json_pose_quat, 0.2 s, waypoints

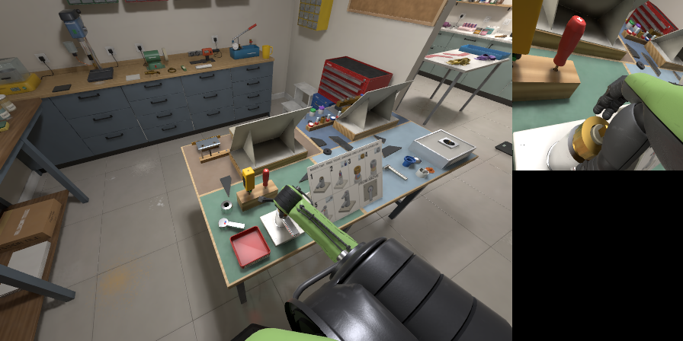R 424 -379 141, 0 0 -100, 63 -77 0, 69, tips 16 4 124, 23 88 126, 6 88 125, -10 40 66. Base. Head -33 46. Camera 117 -44 804, 58 -38 -72, -55 -84 0
{"arm": {"position": [0.424, -0.379, 0.141], "rotation": [0.001, 0.942, 0.336, 0.001], "gripper": 0.069, "thumb": [0.016, 0.004, 0.124], "index": [0.023, 0.088, 0.126], "middle": [0.006, 0.088, 0.125], "ring": [-0.010, 0.040, 0.066]}, "base": [0.000, 0.000, 0.000], "head": [-0.581, 0.801]}

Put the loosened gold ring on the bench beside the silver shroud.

{"arm": {"position": [0.424, -0.379, 0.140], "rotation": [0.001, 0.942, 0.335, 0.001], "gripper": 0.068, "thumb": [0.015, 0.005, 0.124], "index": [0.024, 0.088, 0.126]}, "head": [-0.578, 0.800]}
